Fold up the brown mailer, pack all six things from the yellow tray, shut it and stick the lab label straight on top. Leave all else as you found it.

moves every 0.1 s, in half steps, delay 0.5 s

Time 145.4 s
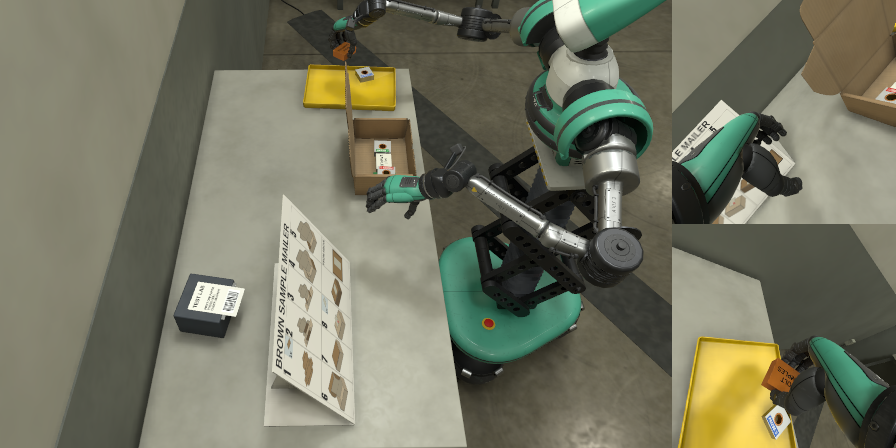C550 R503764645499600500417499556038t515522624i521576625m504576625r487576622l472571609e603743652 L529756477482598507592519466069t514495624i521411625m504411625r488410622l472409608e628724417

R548500370500476497500l500501500e477516472
R535500365500476497500
R523500363499476499500
R518502363499478499500i500476494l500499500
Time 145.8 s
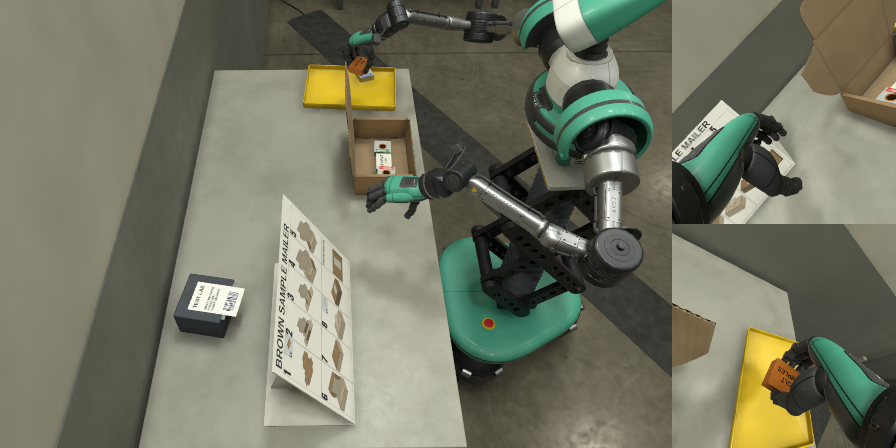C550 R515763621498600500409499542038t515522624i521576625m504576625r487576622l472571609e607747652 L529756477482598507592519466069t514495624i521411625m504411625r488410622l472409608e628724417

R518500363499478499500
R519496364499476499500
R518500368499476501500
R516530384499480501500e474514441
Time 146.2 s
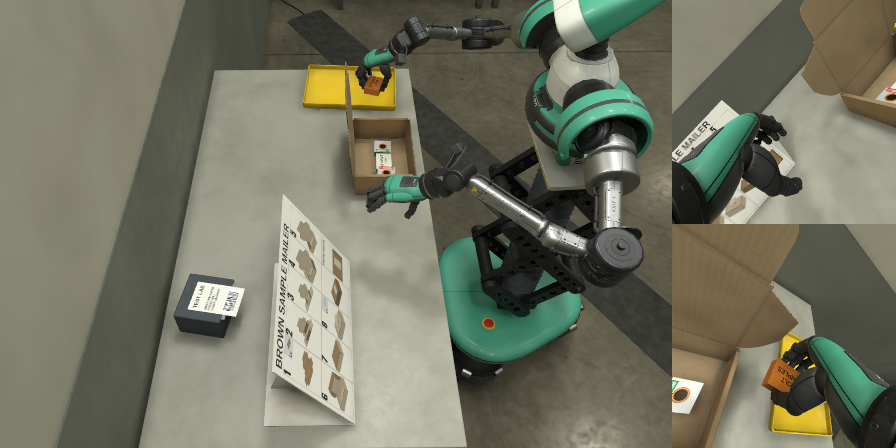C550 R524764592500600500403500524038t514522624i521576625m504576625r487577622l472572609e600750644 L529756477482598507592519466069t514495624i521411625m504411625r488410622l472409608e628724417

R512566408500484500500
R507598448500490500500
R501606479
R501592499t503542482m501484495l499500500
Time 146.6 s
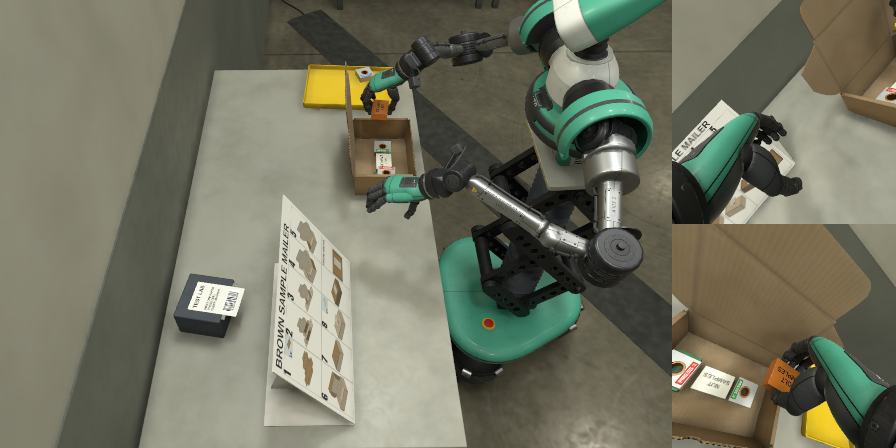C550 R527763568500600499401500510038t514522624i521576625m504576625r487577622l472571609e591754629 L529756477482598507592519466069t514495624i521411625m504411625r488410622l472409608e628724417

R503566503
R503534503
Rl500501500
R499500501
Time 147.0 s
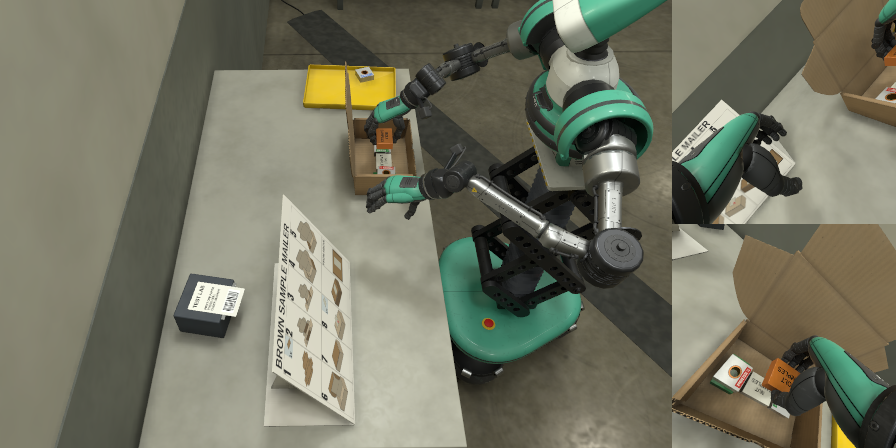C550 R529777552500600500400500501038t514522624i521576625m504576625r487577622l472571609e592759624 L529756477482598507592519466069t514495624i521411625m504411625r488410622l472409608e628724417

hold
hold
hold
R501504499t502533489i499482496m500488497r500495499
